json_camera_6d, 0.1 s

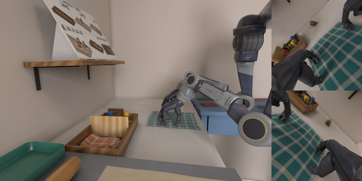R 222 126 979, 3 98 17, -100 1 8, 45, tips 15 17 124, 23 77 125, 6 77 125, -10 40 66, -22 40 59. L 173 162 785, 3 98 17, 91 5 -41, 46, tips 14 -16 124, 24 -77 125, 6 -77 125, -10 -40 66, -22 -39 60. Base. Camera 1114, -3 -98 -17
{"right": {"position": [0.222, 0.126, 0.979], "rotation": [-0.073, 0.174, -0.982, -0.997, 0.012, 0.076], "gripper": 0.045, "thumb": [0.015, 0.017, 0.124], "index": [0.023, 0.077, 0.125], "middle": [0.006, 0.077, 0.125], "ring": [-0.010, 0.040, 0.066], "little": [-0.022, 0.040, 0.059]}, "left": {"position": [0.173, 0.162, 0.785], "rotation": [0.409, -0.169, 0.897, 0.912, 0.047, -0.407], "gripper": 0.046, "thumb": [0.014, -0.016, 0.124], "index": [0.024, -0.077, 0.125], "middle": [0.006, -0.077, 0.125], "ring": [-0.010, -0.040, 0.066], "little": [-0.022, -0.039, 0.060]}, "base": [0.000, 0.000, 0.000]}

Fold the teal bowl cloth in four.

{"right": {"position": [0.222, 0.129, 0.976], "rotation": [-0.073, 0.174, -0.982, -0.997, 0.013, 0.076], "gripper": 0.045, "thumb": [0.015, 0.017, 0.124], "index": [0.024, 0.077, 0.125], "middle": [0.006, 0.077, 0.125], "ring": [-0.010, 0.040, 0.065], "little": [-0.021, 0.040, 0.059]}, "left": {"position": [0.175, 0.164, 0.788], "rotation": [0.409, -0.168, 0.897, 0.912, 0.045, -0.408], "gripper": 0.045, "thumb": [0.015, -0.016, 0.124], "index": [0.024, -0.077, 0.125], "middle": [0.006, -0.077, 0.125], "ring": [-0.010, -0.040, 0.066], "little": [-0.021, -0.039, 0.059]}, "base": [0.000, 0.000, 0.000]}
